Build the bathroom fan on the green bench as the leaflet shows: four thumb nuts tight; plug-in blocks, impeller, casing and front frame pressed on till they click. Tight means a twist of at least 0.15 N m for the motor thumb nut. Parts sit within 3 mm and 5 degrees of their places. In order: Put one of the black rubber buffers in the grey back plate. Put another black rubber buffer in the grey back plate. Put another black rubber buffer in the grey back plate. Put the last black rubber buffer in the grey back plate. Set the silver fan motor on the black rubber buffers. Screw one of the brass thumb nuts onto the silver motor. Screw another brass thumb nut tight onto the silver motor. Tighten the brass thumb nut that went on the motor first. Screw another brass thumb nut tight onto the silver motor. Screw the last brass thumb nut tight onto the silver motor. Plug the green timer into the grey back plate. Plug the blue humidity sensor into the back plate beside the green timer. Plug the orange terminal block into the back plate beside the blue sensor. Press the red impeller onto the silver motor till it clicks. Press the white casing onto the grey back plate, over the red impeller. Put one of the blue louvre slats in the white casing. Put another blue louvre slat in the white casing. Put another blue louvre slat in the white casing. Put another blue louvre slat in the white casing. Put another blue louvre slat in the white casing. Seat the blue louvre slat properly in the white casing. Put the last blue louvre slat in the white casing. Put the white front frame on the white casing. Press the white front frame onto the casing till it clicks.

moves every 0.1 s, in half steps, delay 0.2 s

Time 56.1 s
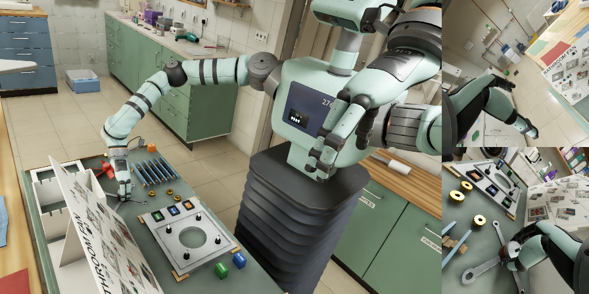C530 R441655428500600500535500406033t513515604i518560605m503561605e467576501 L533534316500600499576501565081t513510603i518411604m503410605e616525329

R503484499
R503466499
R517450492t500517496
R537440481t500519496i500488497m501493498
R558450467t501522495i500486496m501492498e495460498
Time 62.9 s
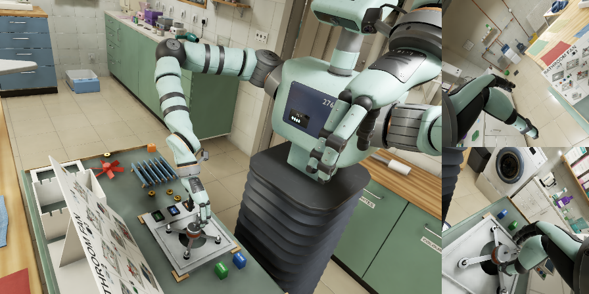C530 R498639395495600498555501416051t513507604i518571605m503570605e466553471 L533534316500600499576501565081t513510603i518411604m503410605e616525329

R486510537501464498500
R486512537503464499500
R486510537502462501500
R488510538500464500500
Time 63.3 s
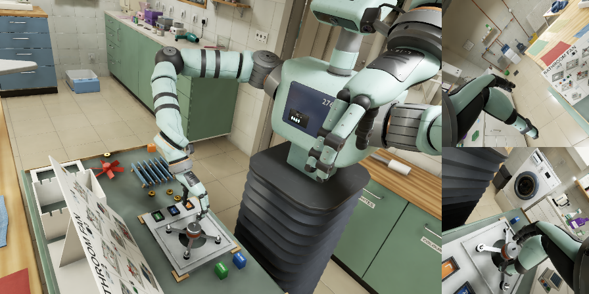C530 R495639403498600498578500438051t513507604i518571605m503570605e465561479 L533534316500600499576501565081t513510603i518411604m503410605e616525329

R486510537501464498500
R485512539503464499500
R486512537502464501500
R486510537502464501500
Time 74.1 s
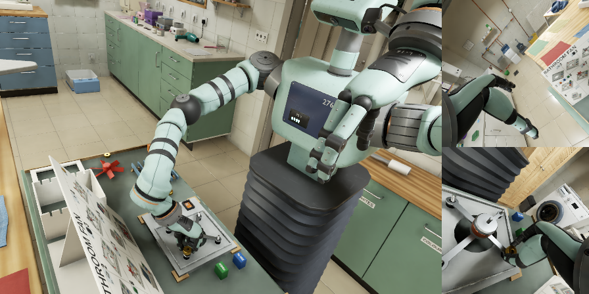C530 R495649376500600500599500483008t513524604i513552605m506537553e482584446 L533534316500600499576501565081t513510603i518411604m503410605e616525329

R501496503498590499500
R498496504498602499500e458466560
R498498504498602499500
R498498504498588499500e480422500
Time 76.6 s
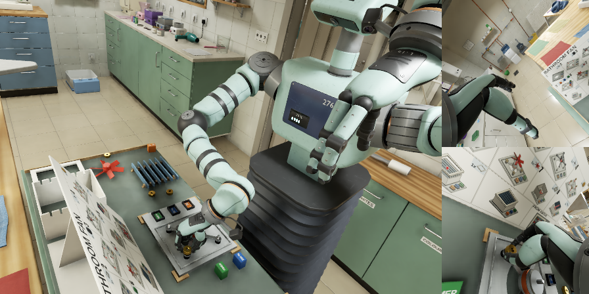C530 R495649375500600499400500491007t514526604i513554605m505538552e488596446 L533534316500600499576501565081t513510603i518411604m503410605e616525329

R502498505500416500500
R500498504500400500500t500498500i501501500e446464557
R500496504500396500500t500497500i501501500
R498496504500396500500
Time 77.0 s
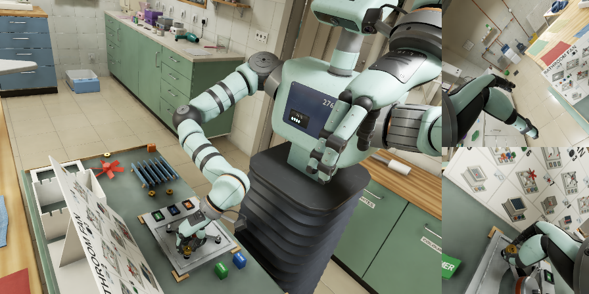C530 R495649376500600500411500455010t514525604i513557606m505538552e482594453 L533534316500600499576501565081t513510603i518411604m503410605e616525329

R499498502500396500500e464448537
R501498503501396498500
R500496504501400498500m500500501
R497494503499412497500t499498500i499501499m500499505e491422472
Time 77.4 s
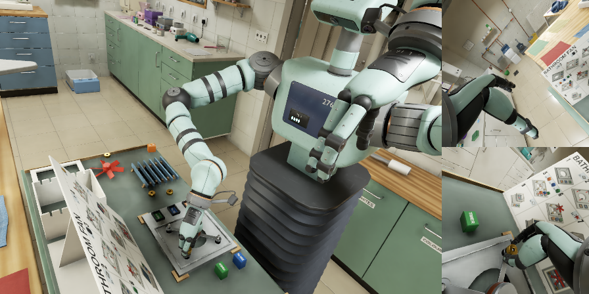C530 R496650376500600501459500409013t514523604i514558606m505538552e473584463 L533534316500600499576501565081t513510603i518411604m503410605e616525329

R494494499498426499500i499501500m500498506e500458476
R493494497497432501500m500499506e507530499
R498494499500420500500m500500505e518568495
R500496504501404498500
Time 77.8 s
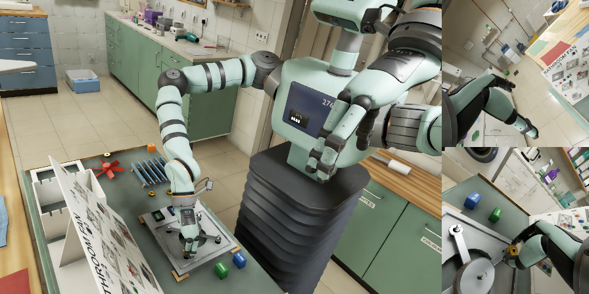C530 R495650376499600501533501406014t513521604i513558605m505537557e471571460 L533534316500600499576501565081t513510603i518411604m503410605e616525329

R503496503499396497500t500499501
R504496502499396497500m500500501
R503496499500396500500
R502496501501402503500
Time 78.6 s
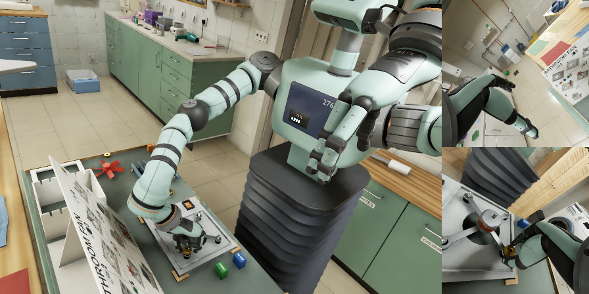C530 R495649375501600499599499511016t513520605i513559606m506536562e489585438 L533534315500600499576501565081t513510603i518411604m503410605e616525329

hold
hold
R501498503t500506500i500494500
R500498504500504500500t500512497i501488497e503512503
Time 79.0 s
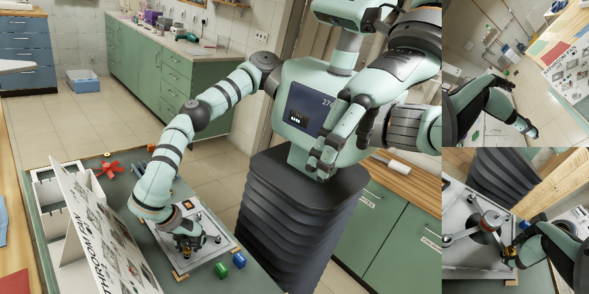C530 R495649376500600500599500512015t513520605i513559606m506536562e490584437 L533534316500600499576501565081t513510603i518411604m503410605e616525329

R499498506500512500500t500503500i500497500e496518514
R499498506500526500500t501508498i501493498
R500496504500556500500t503522492i504479492m500500498
R500498504500586500500t505535482i507467481m500500497
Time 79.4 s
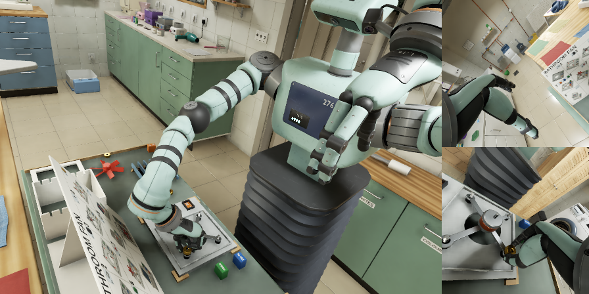C530 R495650376500600500600500508009t512524604i513554605m506536562e489586439 L533534315500600500576501565081t513510603i518411604m503410605e616525329

R501498507500598500500i503467481
R501496507498602499500t509534482i500468480m500500497
R498496504497602501500t512532484i504470483e461484568
R497496501497600501500t512527488i503474487m500500497
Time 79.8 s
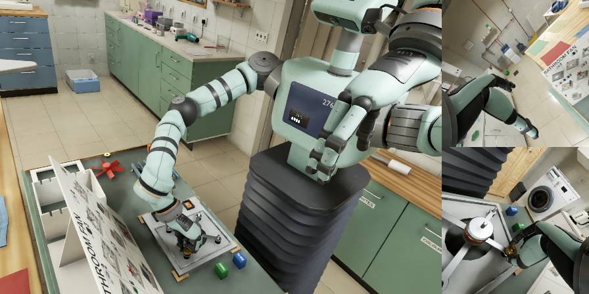C530 R495650376499600501593501462004t508527603i517551605m506536560e479589455 L533534315500600500576501565081t513510603i518411604m503410605e616525329

R498498504498596499500t511519493i502481492
R500498504499590497500t508513496i501487495m500500497
R502498505498592499500t505508498i500490497
R502498505497598501500t503505499i499493498m500500498
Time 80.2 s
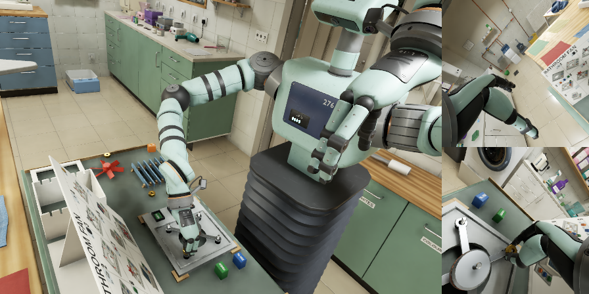C530 R495650376499600501541502409006t511526604i514553605m506537556e472584466 L533534316500600499576501565081t513510603i518411604m503410605e616525329

R502496505497602501500i501492498m500501499
R503496503499604502500t501509497i502486495m500501499e539550467
R501498503499604502500t500513496i503481494
R501498503499602502500t501515494i504479492
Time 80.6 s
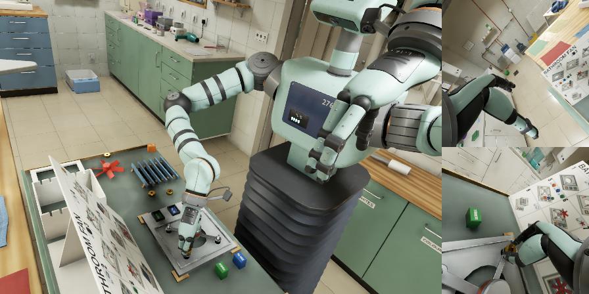C530 R495650376501600501472501404007t516526604i512555605m506537554e475593466 L533534316500600499576501565081t513510603i518411604m503410605e616525329

R503498503501602503500t501519492i505476490
R503498503501602503500i504478491e576544435
R503496503501572503500t500520492i504477490
R503496503503530503500
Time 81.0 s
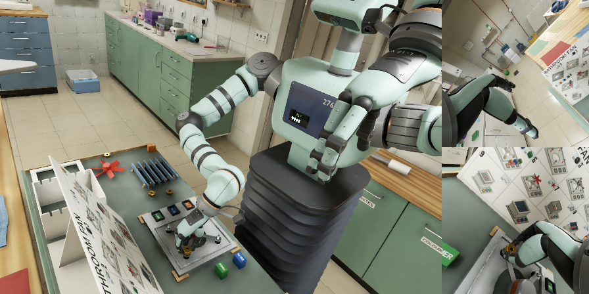C530 R495649376501600499408501460006t516526604i513553605m506537553e488604456 L533534316500600499576501565081t513510603i518411604m503410605e616525329

R502498505501506503500t499519493i504479491
Ri502477490
Rt501519493i500476489
R501498503502494501500t501509498i500490497
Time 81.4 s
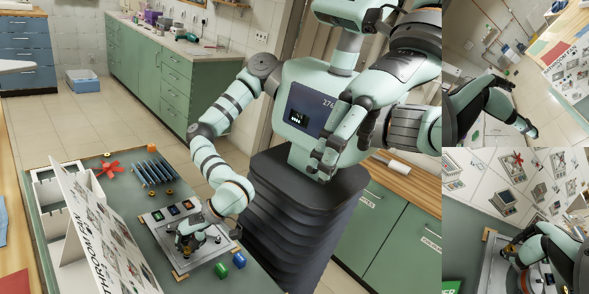C530 R495649376500600500400500491006t515526604i517553605m506537553e495608450 L533534316500600499576501565081t513510603i518411604m503410605e616525329

R502498505500486500500t500500499i504500501
R502496505500456500500t500499500i503501501
R501498503500420500500t500498500i502501500
R499498502501400498500t500498500i501501499
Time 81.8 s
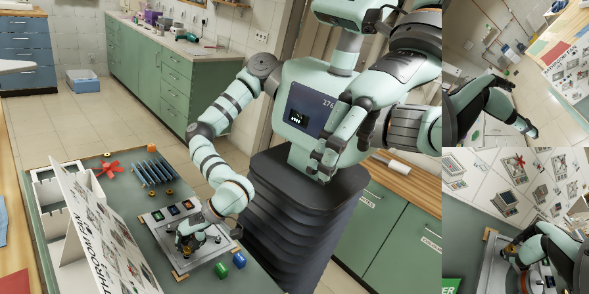C530 R495650376500600500401500486008t515526604i516555606m506537553e494607451 L533534315500600500576501565081t513510603i518411604m503410605e616525329

R499498502501394498500t500497500i501501499e432442555
R501496503499392497500
R501494503499392497500
R500496504499392497500
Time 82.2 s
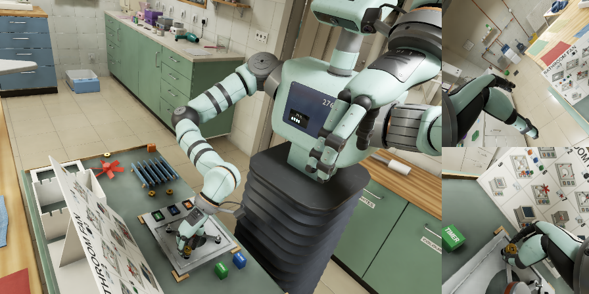C530 R495650376499600501432500427011t515523604i518557606m506537553e480598461 L533534316500600499576501565081t513510603i518411604m503410605e616525329

R500496504499394497500t499498500i498500500m500499503e470424498
R497494501499402497500i497500500m500500505
R495494498499410497500m500499505
R495494498499414497500
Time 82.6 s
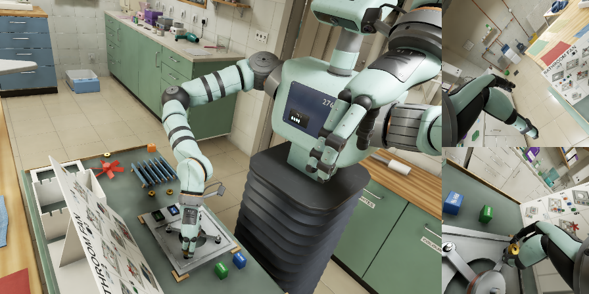C530 R496650377499600501507501400013t515522604i517558605m506537554e472584466 L533534316500600499576501565081t513510603i518411604m503410605e616525329

R500494500499404497500m500500501
R504494502499396497500
R504496502501394498500t499500500i499500500m500500501
R502496501501394498500m500500502
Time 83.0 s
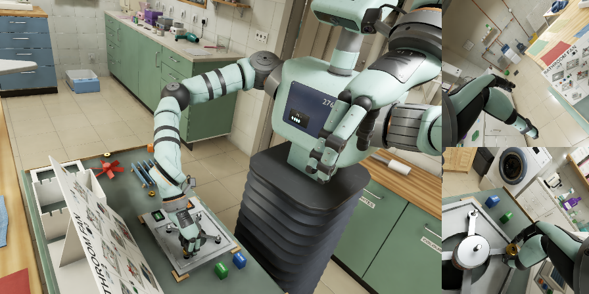C530 R495650376499600500569501428014t514520604i515558605m506536558e474583460 L533534316500600499576501565081t513510603i518411604m503410605e616525329

R502496501500394500500i499501500m500500503
R504496502502408501500i499501500
R505494504504446502500t499499501
Ri499500500m500500501
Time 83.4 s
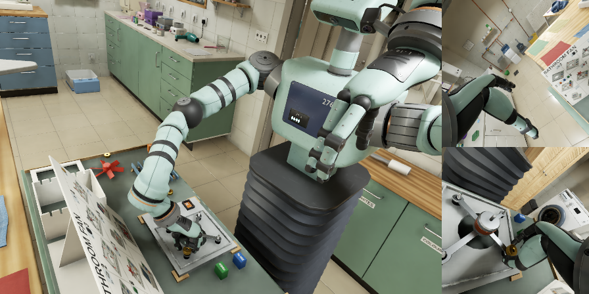C530 R495650376501600499600499499014t513520604i514558605m506536560e486586442 L533534316500600499576501565081t513510603i518411604m503410605e616525329

hold
R499498506499500502500
hold
hold
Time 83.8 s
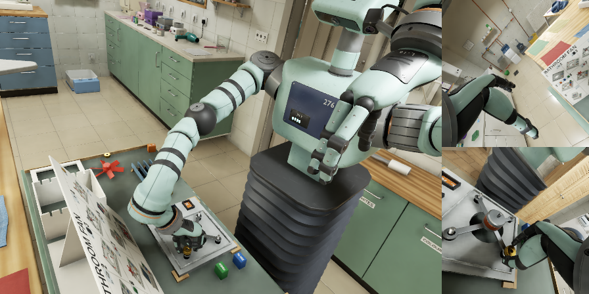C530 R495649376500600500597499523016t513519605i513559605m506536562e494585434 L533534316500600499576501565081t513510603i518411604m503410605e616525329

R501496503500502500500t500505500i500496500
R500496504500506500500t500506500i500494500
R499496506500514500500t500503499i500498499
R499496506500524500500t501513496i502488496m500500499
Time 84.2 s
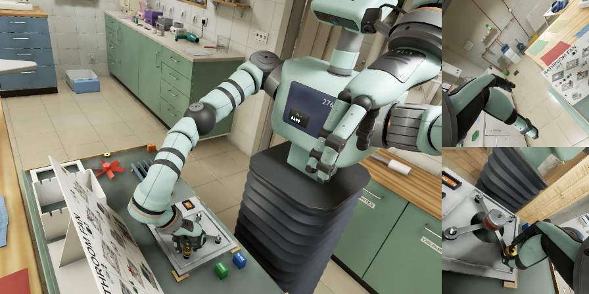C530 R495650376500600500597500523014t513520605i513558606m506536562e493585434 L533534316500600499576501565081t513510603i518411604m503410605e616525329

R500496504500556500500t502523492i503479492m500500497
R500496504500588500500t504532485i505470485
R500496504498602499500t506538478i508464478m500500497e433504597
R500496504498606499500t506536480i507465479m500500497
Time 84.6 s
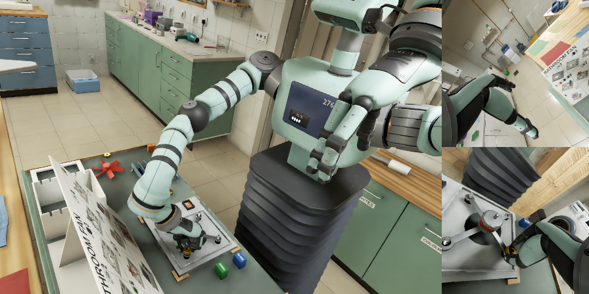C530 R495650376500600500600500507007t512525604i513553604m506536561e487586441 L533534316500600499576501565081t513510603i518411604m503410605e616525329

R500496504498606499500t506533482i506467481
R498498504497604501500t507529486i505471485m500500497
R498498504498598499500t506524490i503475489
R502498505499590497500t506519493i503480492m500500498e491500526
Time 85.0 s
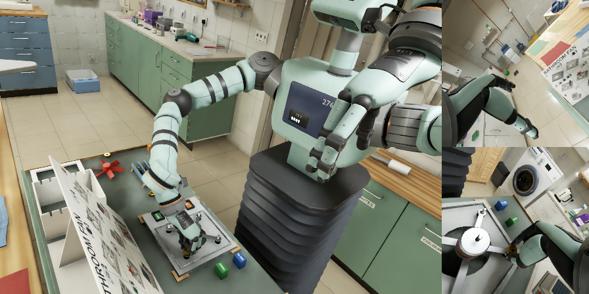C530 R495650376499600501570501429005t510527604i514553605m506537557e474585460 L533534316500600499576501565081t513510603i518411604m503410605e616525329

R502498505498592499500t504515495i501483494m500500498e510560531
R500498504497600501500t506512496i499486495
R500496504497606501500t508514495i499482493m500501499
R498496504499608502500t505514495i501482493m500501499
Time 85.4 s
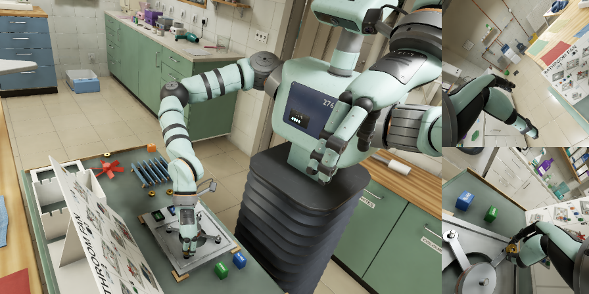C530 R495650376501600501507501400005t509528603i517554605m506537554e472585467 L533534315500600500576501565081t513510603i518411604m503410605e616525329

R501498503499606502500t503518493i502477490
R501498503500606504500t502524490i504471487
R500496504500606504500t502525489i503471486
R501496503501606503500t505533482i502465479e581548435
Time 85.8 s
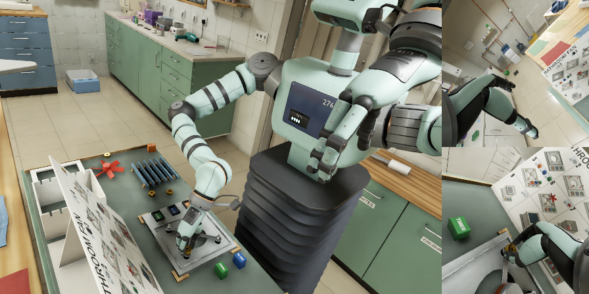C530 R495650376502600500434501425006t515527604i515554605m506538553e480599463 L533534316500600499576501565081t513510603i518411604m503410605e616525329

R500496504501578503500t504532483i504467481e560524448
R502496505501534503500t503529486i504471485
R501496507501508503500t503525489i504475488
Rt502520492i503479491
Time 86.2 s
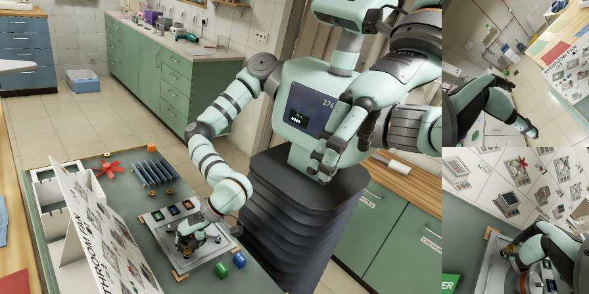C530 R495650376501600499401501487006t515527604i514553605m506538553e495608451 L533534315500600500576501565081t513510603i518411604m503410605e616525329

R500496504500500500500t500515495i502484494
Rt497515495i502485495
Ri503485495
hold
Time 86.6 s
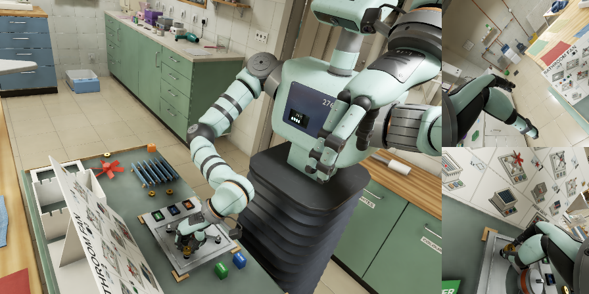C530 R495650376501600500400500491006t517526604i513553605m506538553e496608450 L533534316500600499576501565081t513510603i518411604m503410605e616525329

Rt497515495i503484494
hold
hold
hold
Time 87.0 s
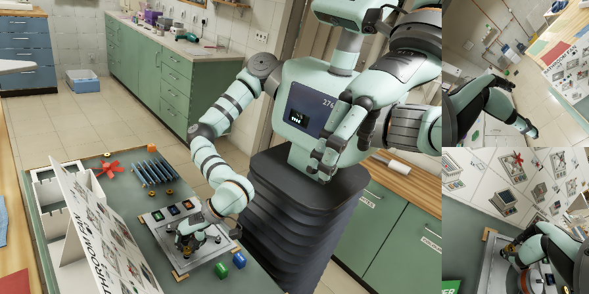C530 R495650376500600500400500491007t516526604i514554605m506538553e496608450 L533534315500600499576501565081t513510603i518411604m503410605e616525329

hold
R500498504500492500500t498510497i501489497
R500498504500478500500t499502499i500497499
R500496504502446501500t500499500i500501500
R500498504502412501500t500498500i501501500
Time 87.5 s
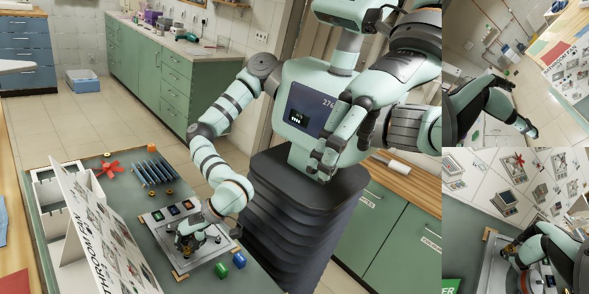C530 R495650376500600500401500487007t516526604i513554605m506538553e495608451 L533534315500600499576501565081t513510603i518411604m503410605e616525329

R500498504500396500500t500498500i501501500e425444557
R500498504498392499500t500498500i501501500
R501496503499392497500t500498500i500501500
R501496503501392498500t500498500
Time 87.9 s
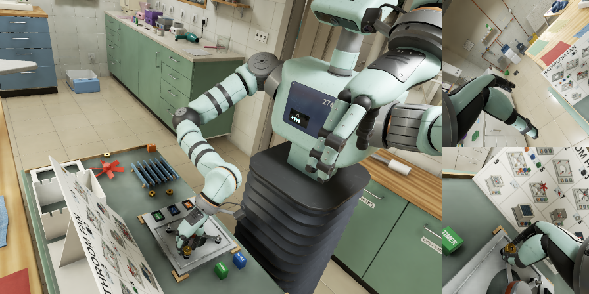C530 R495650376499600501429500430011t516524604i514557605m506538553e483600459 L533534316500600499576501565081t513510603i518411604m503410605e616525329

R501496503501390498500i500500499
R503496503499392497500e471420492
R497494503499402497500
R493492501499410497500
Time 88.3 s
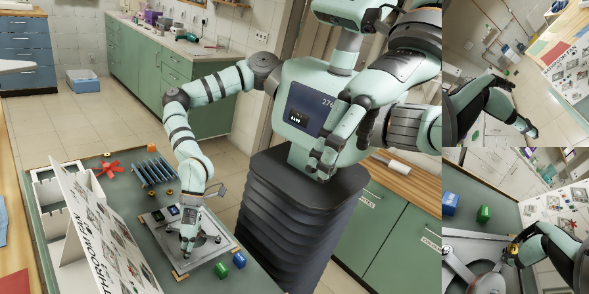C530 R495650377499600502502502400014t516522604i513559605m506538553e473588467 L533534316500600499576501565081t513510603i518411604m503410605e616525329

R496494498499408497500
R500496500499398497500i500498500
R504496502499394497500
R504496502499394497500t500499500
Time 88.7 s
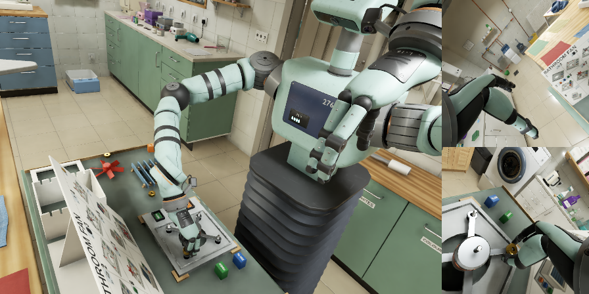C530 R494650376499600501567502426014t516522604i514559605m506538553e473582462 L533534316500600499576501565081t513510603i518411604m503410605e616525329

R502496501500394500500
R502494501500394500500t499499500m500499503
R503494503502420501500t498499500i500501500m500499506
R503496503501464503500t497499500i499501500m499499507
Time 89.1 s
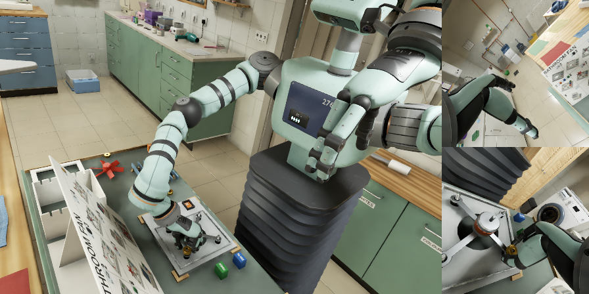C530 R494650376501600499600499497014t516521604i514558605m506538553e483586445 L533534316500600499576501565081t513510603i518411604m503410605e616525329

hold
R499496506m500500504
Rm500500502
Ri500501500m500501502
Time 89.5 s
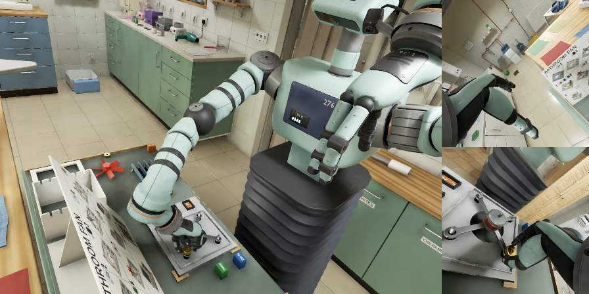C530 R495650376501600499597499523014t513520604i513558605m505536560e493585434 L533534315500600500576501565081t513510603i518411604m503410605e616525329

Rt500504500i500497500
R503496503502502501500
R502496505500510500500t500504500
R500496504500518500500t500503500i500497500
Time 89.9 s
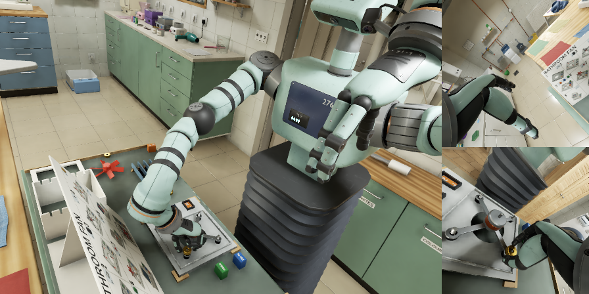C530 R495650376500600500597500522013t513522604i513558605m505537562e493585434 L533534316500600499576501565081t513510603i518411604m503410605e616525329

R499498506500542500500t500503499e465518546
R499498506500578500500t501517495i502484495m500500498
R500496504498598499500t503531486i505471486m500500497
R500496504498604499500t506538478i507464478
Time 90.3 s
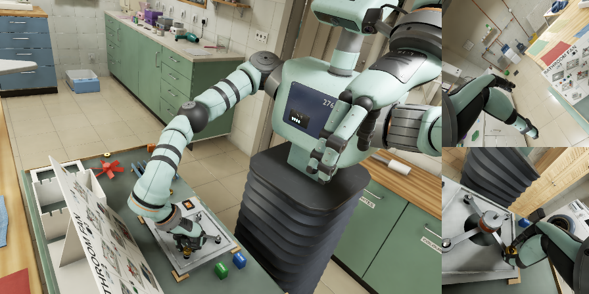C530 R495650376500600501600500505010t513524604i513555605m505537562e488586440 L533534315500600499576501565081t513510603i518411604m503410605e616525329

R500496504498606499500t506536479i507465478m500500497
R500496504499608502500i507464478
R498496504498604499500t508533483i506466481m500500497
R498496504496596498500t507528487i505470485
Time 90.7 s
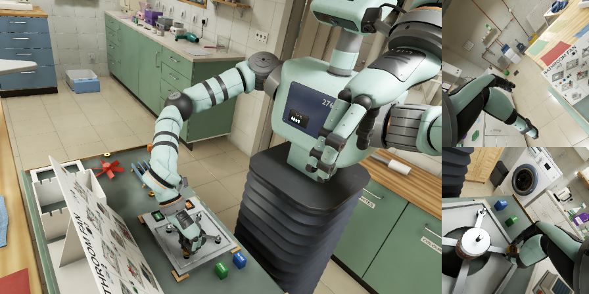C530 R495650376499600501576501435005t511528603i514554605m505537559e476589460 L533534316500600499576501565081t513510603i518411604m503410605e616525329

R500498504498592499500t506522491i504476490m500500497
R500498504500598500500t504516494i503482493
R498496505497604501500t502510497i502487496m500500498
R498496505497606503500t501506498i502490497m500500498
